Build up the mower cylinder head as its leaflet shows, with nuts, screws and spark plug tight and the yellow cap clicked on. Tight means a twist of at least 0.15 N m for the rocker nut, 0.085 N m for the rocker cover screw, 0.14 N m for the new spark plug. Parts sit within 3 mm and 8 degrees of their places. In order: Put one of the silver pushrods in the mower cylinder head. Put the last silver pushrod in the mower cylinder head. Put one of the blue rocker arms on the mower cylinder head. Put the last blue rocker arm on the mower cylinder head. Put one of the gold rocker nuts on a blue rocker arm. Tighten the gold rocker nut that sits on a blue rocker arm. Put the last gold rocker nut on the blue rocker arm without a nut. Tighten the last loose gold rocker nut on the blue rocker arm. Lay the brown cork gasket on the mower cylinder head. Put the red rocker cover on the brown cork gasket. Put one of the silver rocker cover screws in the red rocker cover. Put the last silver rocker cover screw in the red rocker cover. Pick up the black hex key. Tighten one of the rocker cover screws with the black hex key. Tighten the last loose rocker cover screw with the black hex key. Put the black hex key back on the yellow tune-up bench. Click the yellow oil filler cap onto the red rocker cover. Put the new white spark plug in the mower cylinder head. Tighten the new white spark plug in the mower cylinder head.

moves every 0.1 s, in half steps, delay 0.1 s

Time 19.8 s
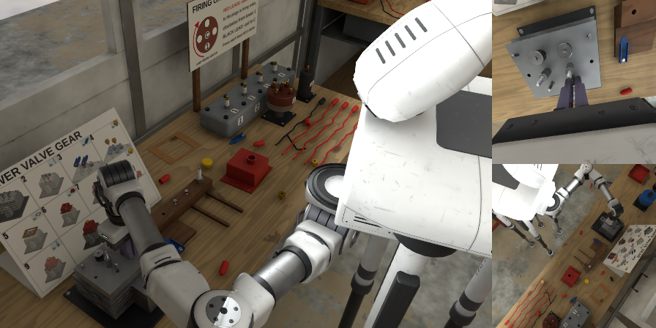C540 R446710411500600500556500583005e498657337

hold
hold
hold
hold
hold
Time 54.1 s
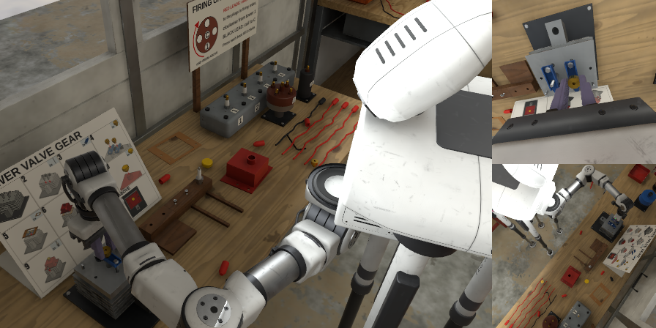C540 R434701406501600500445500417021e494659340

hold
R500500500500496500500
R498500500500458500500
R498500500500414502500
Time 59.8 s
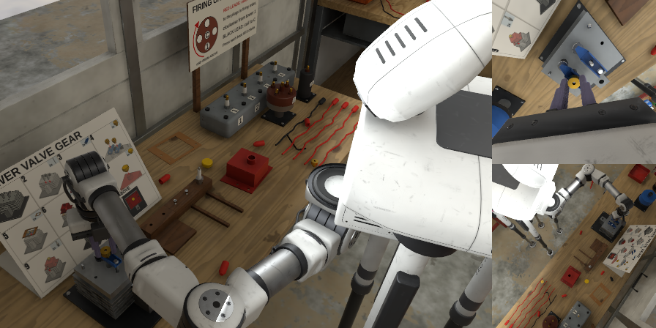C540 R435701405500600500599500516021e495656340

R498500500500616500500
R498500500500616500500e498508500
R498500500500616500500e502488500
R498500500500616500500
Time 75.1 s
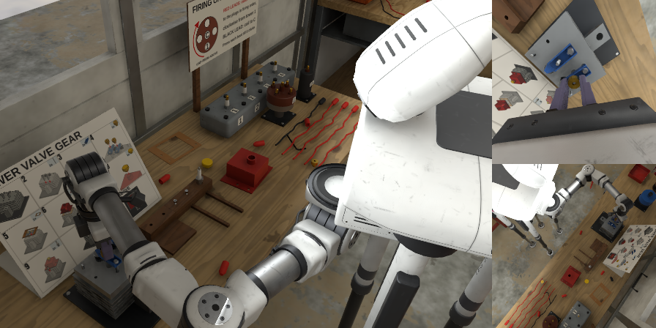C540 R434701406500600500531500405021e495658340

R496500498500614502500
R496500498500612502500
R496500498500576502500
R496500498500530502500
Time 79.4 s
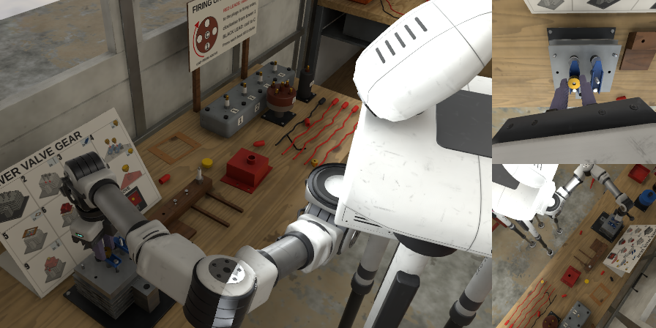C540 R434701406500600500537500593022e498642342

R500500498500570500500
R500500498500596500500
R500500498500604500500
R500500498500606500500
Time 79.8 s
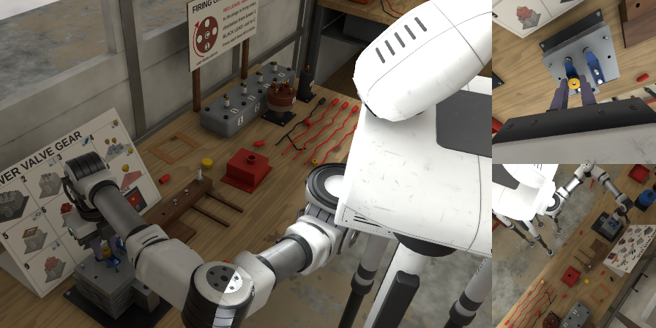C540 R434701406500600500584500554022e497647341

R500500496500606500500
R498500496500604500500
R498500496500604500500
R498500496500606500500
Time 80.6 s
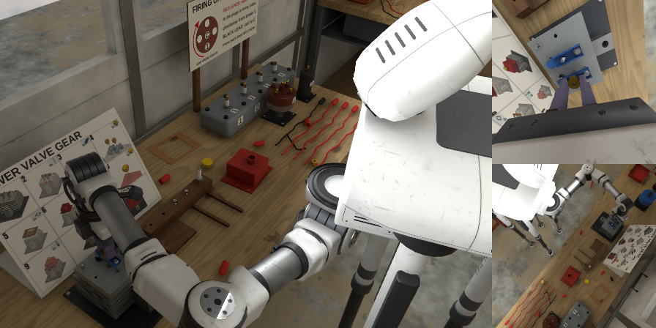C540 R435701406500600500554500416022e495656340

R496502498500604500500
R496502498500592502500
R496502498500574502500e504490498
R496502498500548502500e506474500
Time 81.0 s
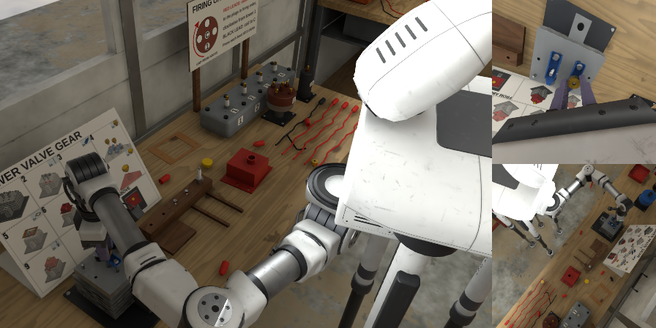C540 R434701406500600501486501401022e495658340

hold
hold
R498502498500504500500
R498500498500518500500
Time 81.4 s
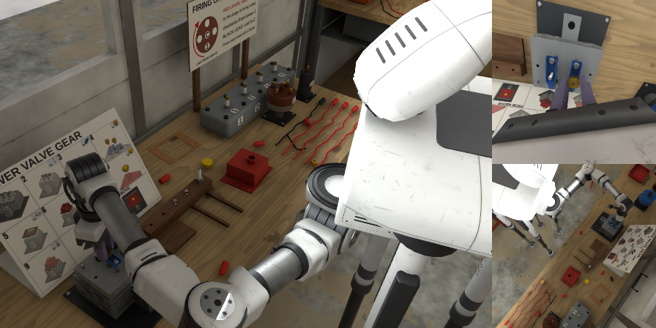C540 R434701406500600501481501402022e495656340

R498500500500530500500
R500500498498522500500
R500500498
hold
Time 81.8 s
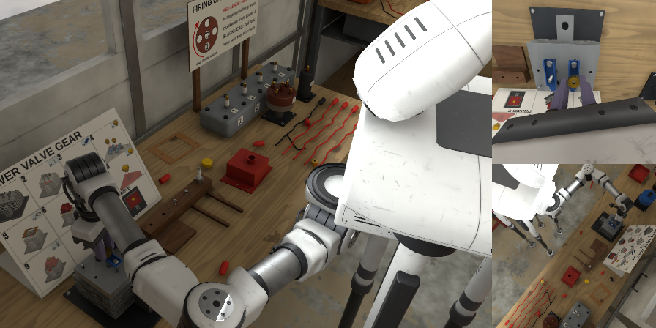C540 R434701406500600500467500406021e495656340

R500500498500500500500
R500500498500506500500
R500500498500532500500
R500500498500554500500
R500500498500542500500
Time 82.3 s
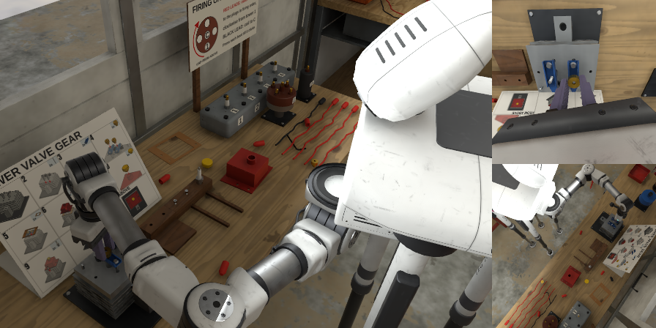C540 R434701406500600501448501414021e495657340

R498500498500518500500
hold
hold
R500500500500500500500
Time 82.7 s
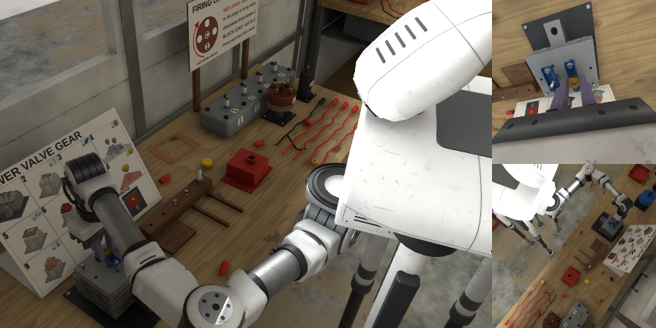C540 R434701406501600501442501418021e495658340

hold
hold
hold
R500500500500500500515
R500500500500500500511
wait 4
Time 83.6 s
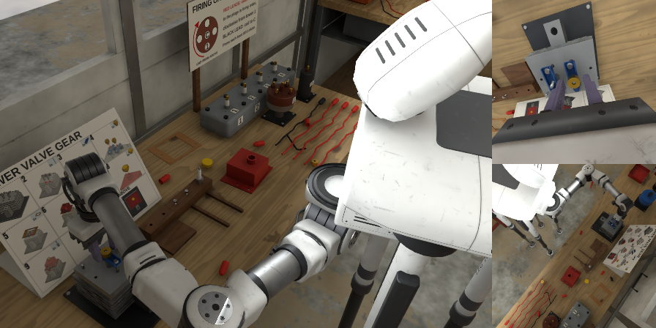C540 R434701406501600501442501418032e495658340

hold
hold
R498486498500502500500
R502470500498500502500
R515460515498492502500
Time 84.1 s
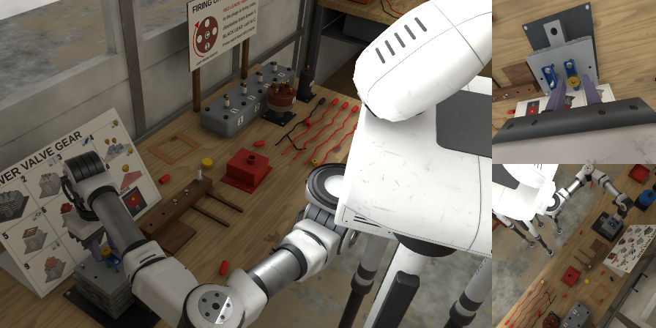C540 R434698406500600500442500419032e495656340

R530460532500480500500
R551474551500466500500
R568494566500454500514
R579510575500448498500
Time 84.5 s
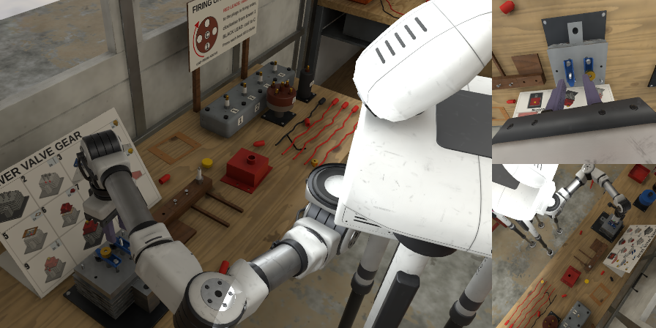C540 R444693416499600500463500407032e494650342

R583518575502446498500
R583522577502444500500
R583522577500444500500
R583520575500446498500e480464539
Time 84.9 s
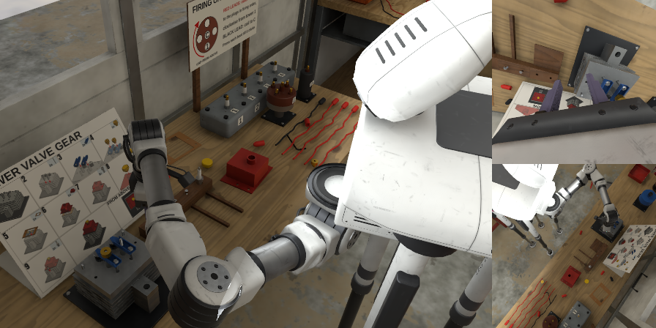C540 R462697432499600500503500400046e491645347

R581520575502446498500e477466543
R581520577502446500500e463490552
R581522579502446500500e454500563
R583522579502444498500e447512573
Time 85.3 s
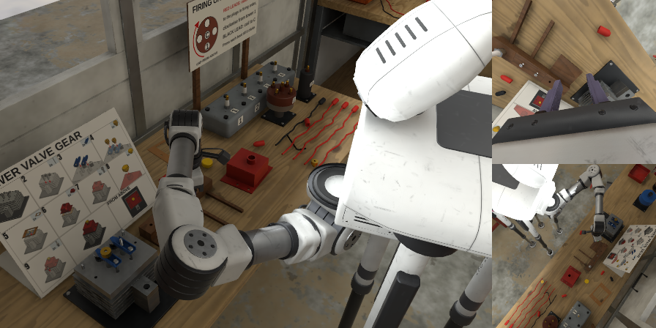C540 R482702451499600500547500412046e484641359

R583522579502444498500e453500585
R583522577500446500500e454500595
R583522575500446500500e457504604
R583522575502444500500e461514610
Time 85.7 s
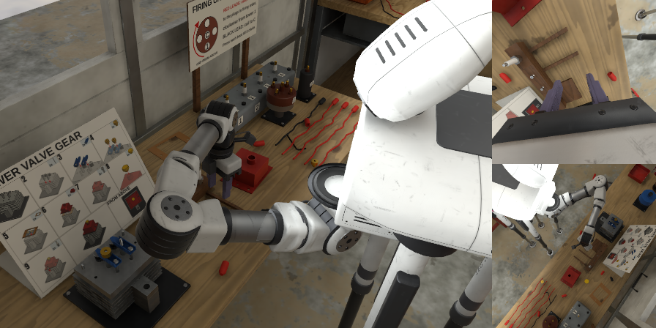C540 R499706466499600499575500434046e474641380

R581522575502444498500e469514616
R581522577502446498500e484496623
R581522579500446500500e490502630
R581522577500444500500e496516630
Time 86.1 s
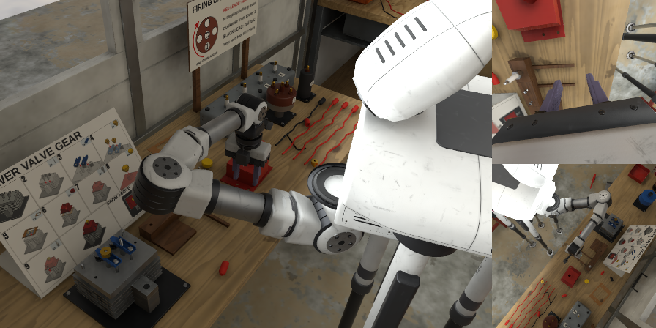C540 R516711482499600499595500470046e469642407

R581522577502444500500e510508627
R581520577502444500500
R581516577502446500500
R581514577502446500500e541496613
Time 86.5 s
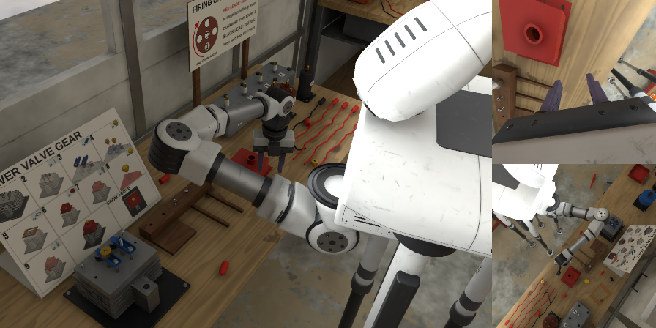C540 R537716501499600499599501515046e474642434

R581516577502444500500e541528613
R583520575500444500500e547534609
R585522575502446498500
R585522577502446500500
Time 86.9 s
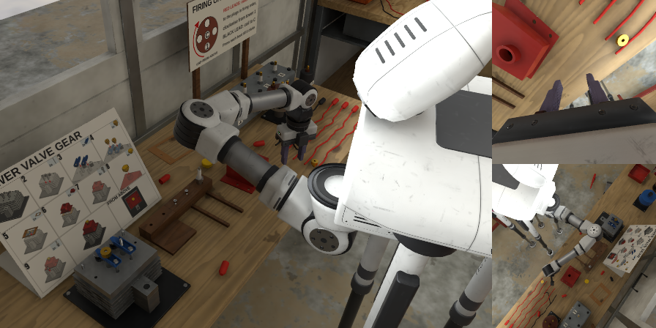C540 R553720516500600499587501550046e485647458

R581524577502446500500
R572530571502452500500
R557536558502460500500
R534536536502474498500
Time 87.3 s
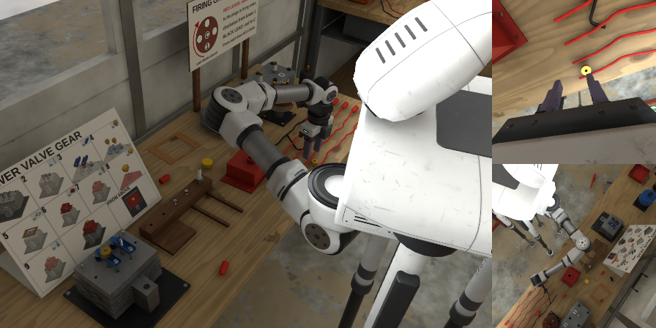C540 R569726531499600499564501577046e500650475

R515530519502488498500
R504516506500496500500
hold
R498500500
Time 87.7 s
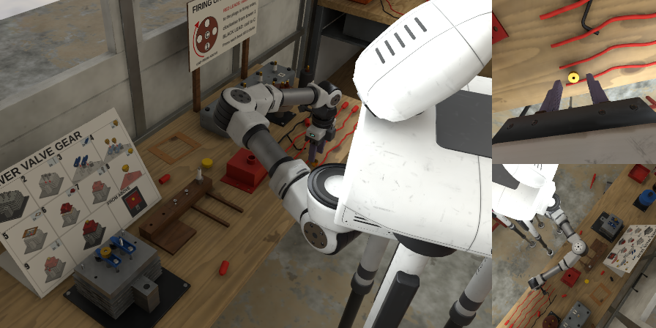C540 R571730533500600499559501580046e502652477

hold
hold
hold
R502512498
R502524498
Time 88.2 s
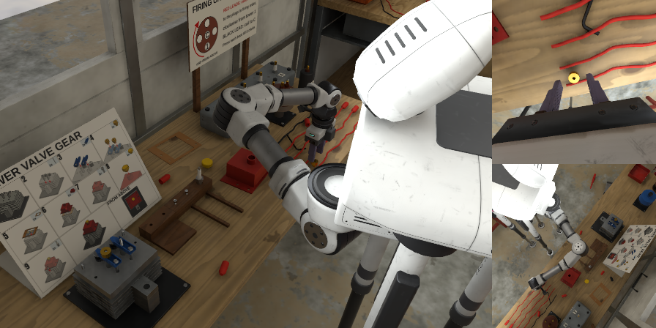C540 R570731533500600499559501580046e502652477

R500528498
R500526500
R500518500
hold
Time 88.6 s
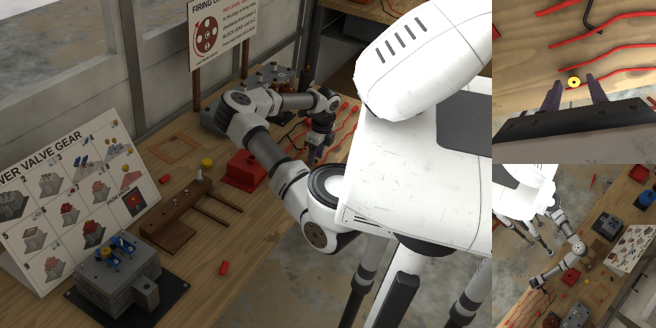C540 R571736533500600499560501580046e502655478

hold
R500498500500500500466
hold
R500500500
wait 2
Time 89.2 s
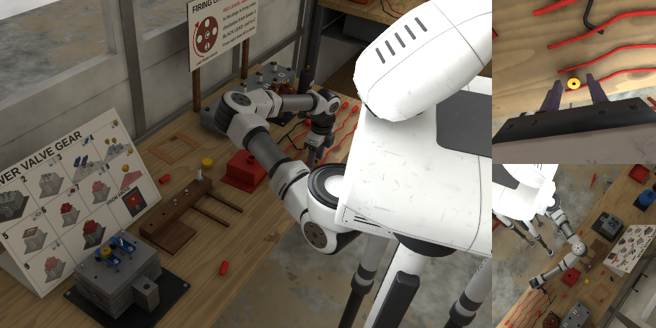C540 R571737533500600499560501580039e502655478

hold
hold
hold
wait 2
R500486500
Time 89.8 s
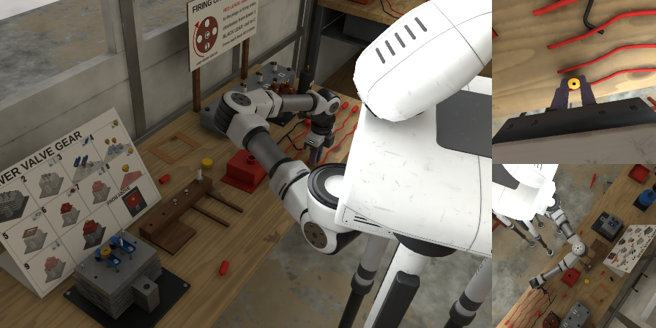C540 R571737533500600499560501580021e502655478

R496470498500498500500
R479452483500490500500
R460442463500480500500
R439448444500466500500
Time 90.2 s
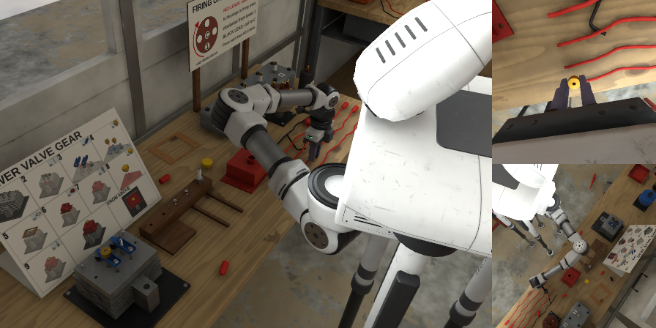C540 R565726527500600500550500586021e498649473

R424462431500458500500
R417472425498456500500e428480409
R413474420498454500500e426502403
R413476422498452500500e432500396
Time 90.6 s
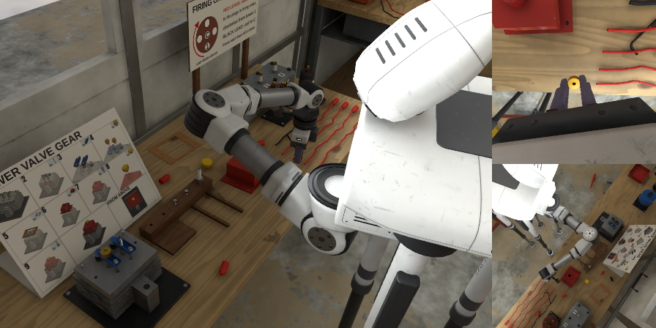C540 R549720513500600500523500597021e483644454

R415476423500452500500
R417476423498454500500e453490385
R415474421498454500500e453514381
R415474423498454500500e464512375
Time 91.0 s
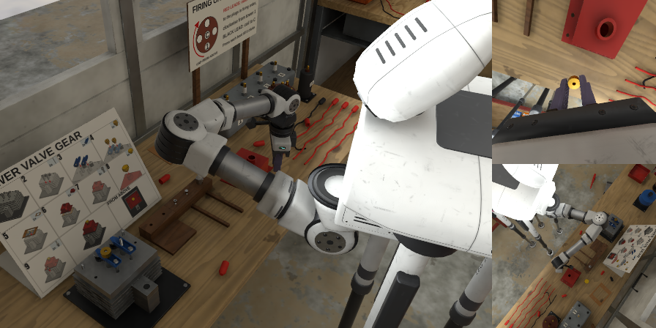C540 R528714494501600500484500599021e472643428

R413476424498454500500e480494372
R415476425498454500500e494486371
R415474425500452500500e506486372
R417476425500454502500e514490377
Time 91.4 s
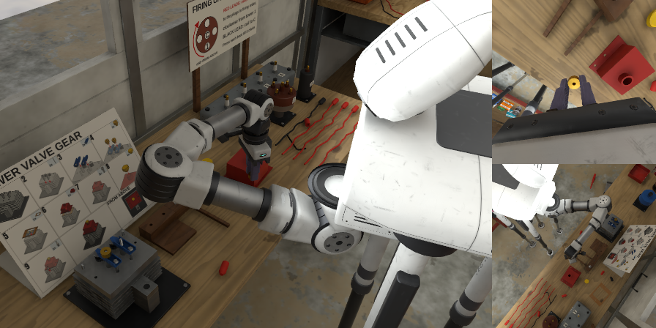C540 R512709480501600500454500589021e470641400

R419478425498454500500e521494383
R418476427498454500500e529494390
R416472427500454500500e539492394
R416474427500454500500e542494402
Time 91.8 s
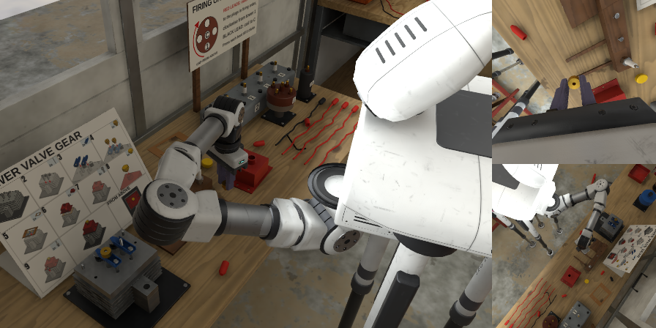C540 R494703464501600500427500568021e476640375

R416478427498454502500e541498414
R415478425498454500500
R415474423498454500500
R415472421500454502500
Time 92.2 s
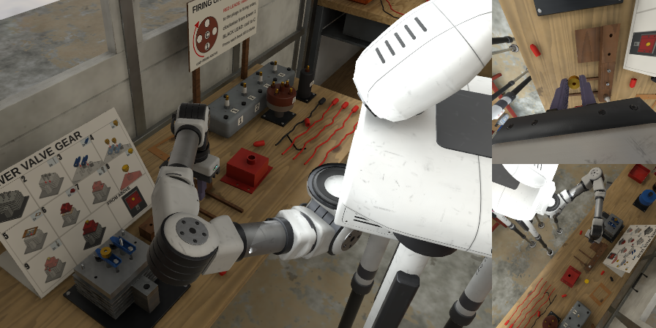C540 R475698447501600500408501539021e486640357

R415474421500454502500
R415476423500454500500
R414478427498454500500e528498470
R414480427498454500500
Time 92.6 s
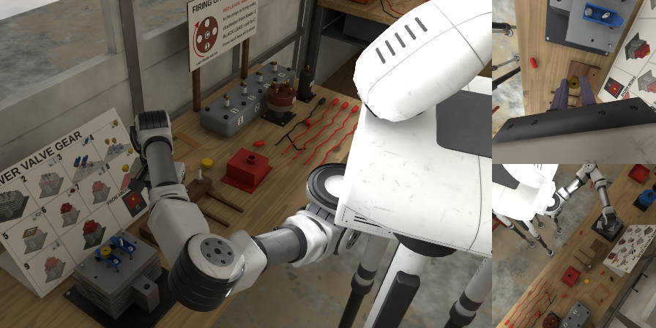C540 R457693430501600501400501505021e494638348

R418486429498456502500
R430498437500462502500
R447510451500470502500
R470522470500482500500
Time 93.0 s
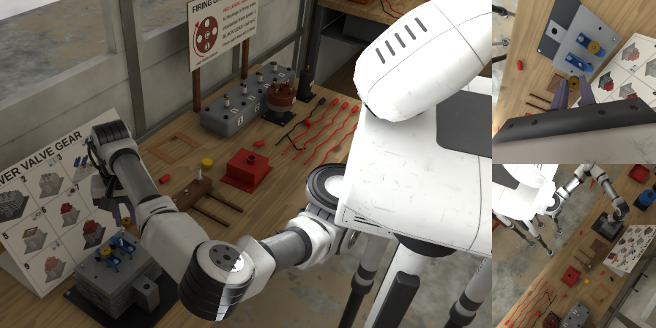C540 R441693416500600501403501474021e497638345

R489526487
R498516498
hold
hold
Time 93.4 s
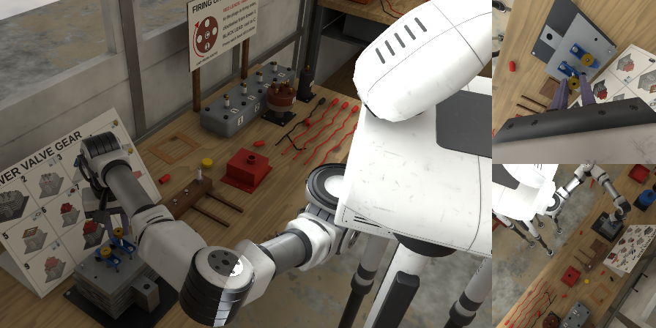C540 R440695415501600501404501473021e497640344

hold
R500502500
R502506500
R502510498
R502510498
R500510500
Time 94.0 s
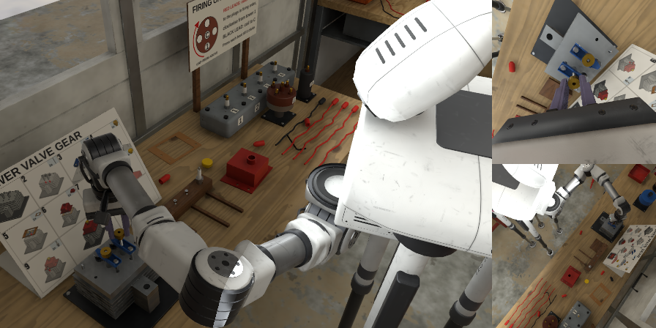C540 R440697415501600500404501473021e497640344

R498512500
R498512500
R500512500
R500512500
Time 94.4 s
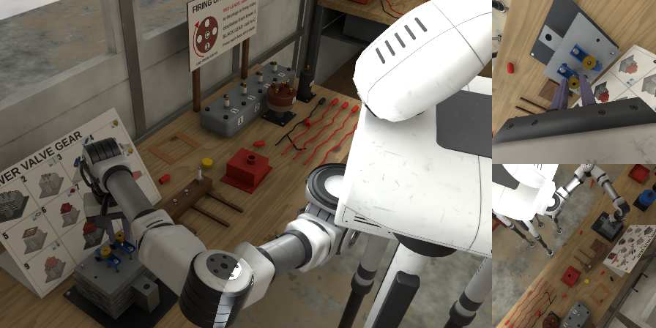C540 R440700415501600501404501473021e497642344

R500510500
R500500500
hold
hold
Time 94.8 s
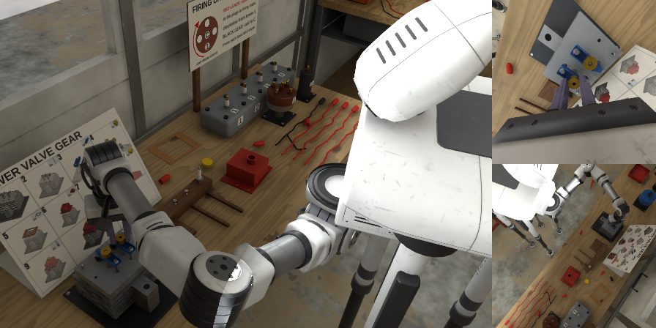C540 R440700415501600501404501473021e497642344

hold
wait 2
R498500500500548502500
R498500500500596502500
R498500500500614502500
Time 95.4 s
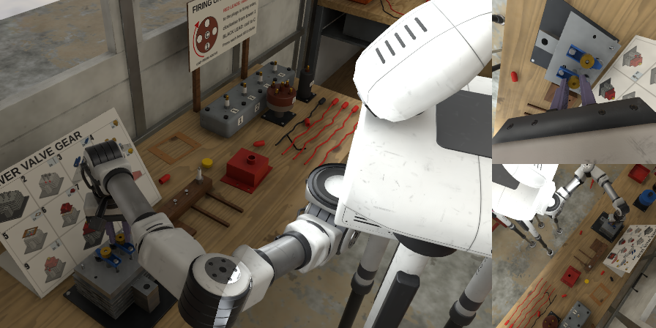C540 R440700415501600500402501519021e496644343

R498500500500616502500
R500500500500616502500
R500500500500616500500e490534497
R500500500500616500500
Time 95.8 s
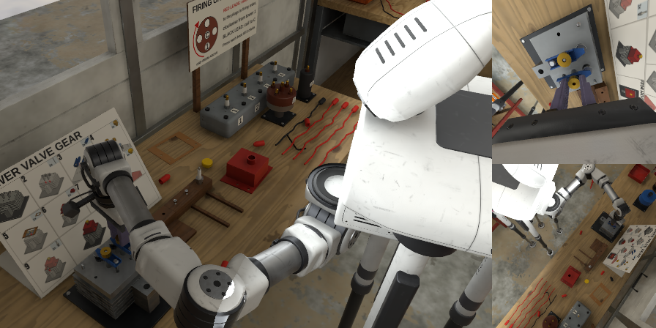C540 R440700415500600499442501581021e494651342

R500500500500616500500
R500500500500616500500
R500500500500616500500
R500500500500616500500e498504502
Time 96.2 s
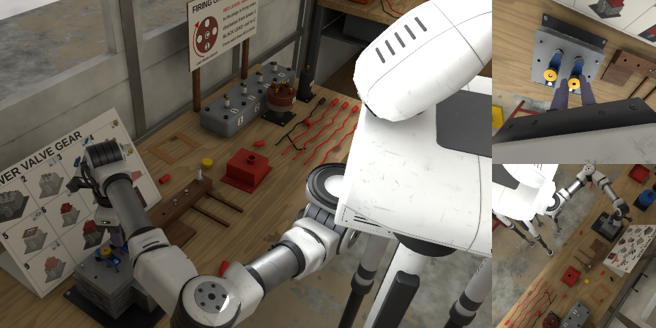C540 R441700415500600500525501597021e493656342

R500500500500616500500e502494500
R500500498500618500500
R500500498500618500500
R500500498500616500500e502492500
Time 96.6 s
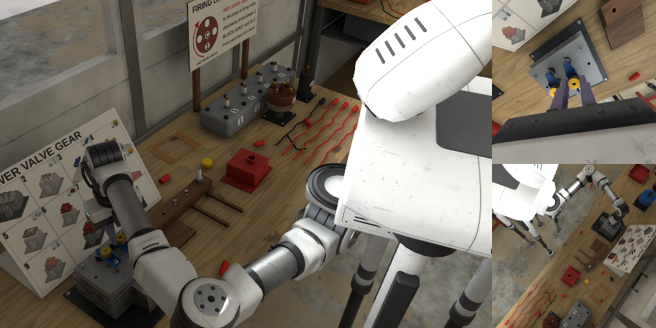C540 R441700415500600500591500542021e492658342

R500500498500616500500
R500500498498616500500
R500500498498616500500e500492502
R500500498500616500500e506482498
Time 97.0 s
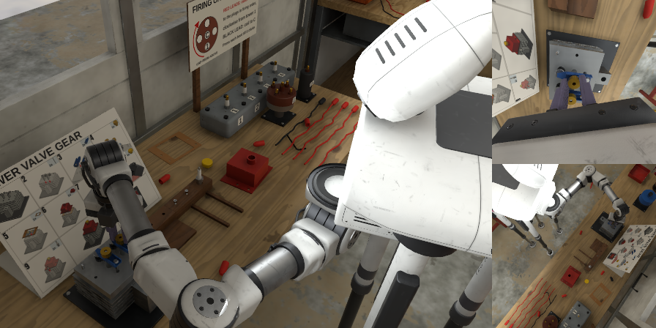C540 R441700415500600500591500458021e493656342

R500500496500616500500
R498500496500616500500
R498500498500616502500e502492500
R498500498500616502500
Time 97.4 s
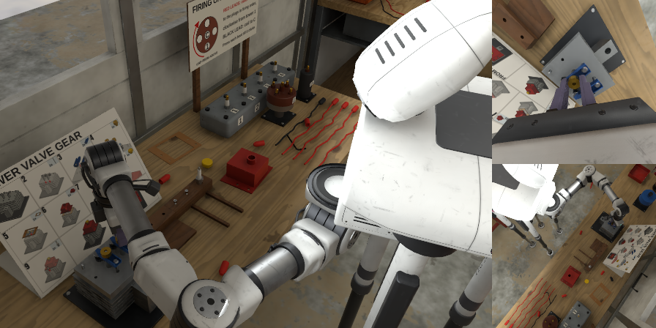C540 R441700415500600501526501404021e493656342

R498500498498616502500
R498500498498616502500
R498500498500608500500
R498500500500568500500
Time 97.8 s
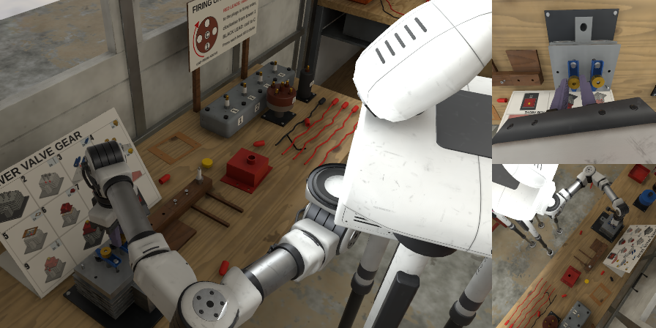C540 R441701415500600501445501416021e492660342

R500500500500526502500
hold
hold
R500500500498500500515
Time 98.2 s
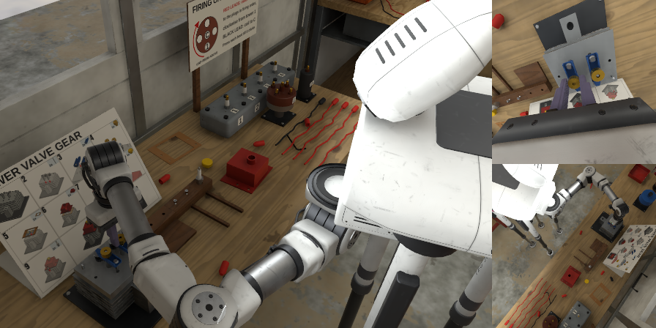C540 R441701415500600501436500423021e492660342

R500500500500500500509
hold
hold
hold
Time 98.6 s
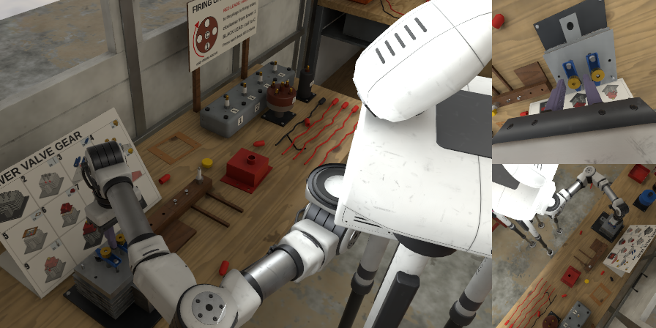C540 R441701415500600501436500423030e492660342

hold
R500500500498492500500
R500500500500452500500
R498500500500408500500
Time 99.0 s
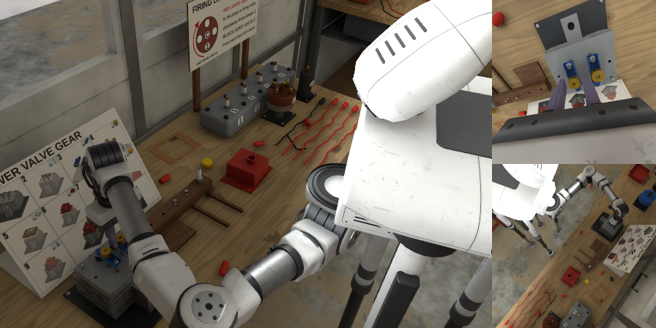C540 R441701415500600500448500415030e492659342

R498498500500388500500
R500500500500386500500e508472499
R500500498500384500500
R500500500502384500500
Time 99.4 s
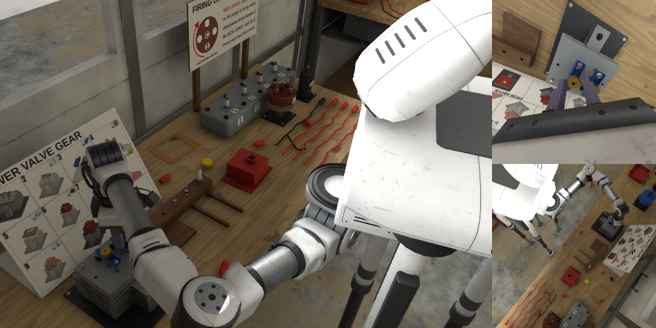C540 R440701414500600500530500405030e493654342

R500500500502384500500
R500500500500386500500
R500498500500386500500
R500498500500384500500
